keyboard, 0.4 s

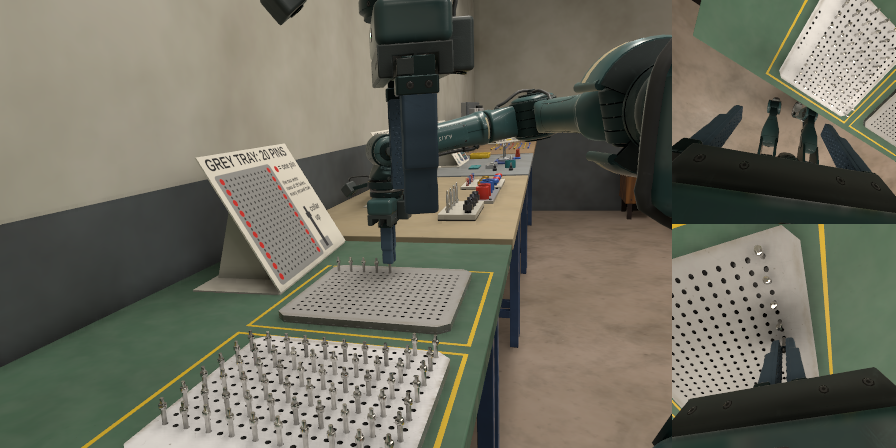R 87 272 1013, 0 100 0, 35 0 94, 7. L 53 50 393, 0 100 0, 3 0 100, 110. Base. Camera 319, -1 19 98, 100 7 0

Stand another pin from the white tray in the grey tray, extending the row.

R> r2 w1 x7
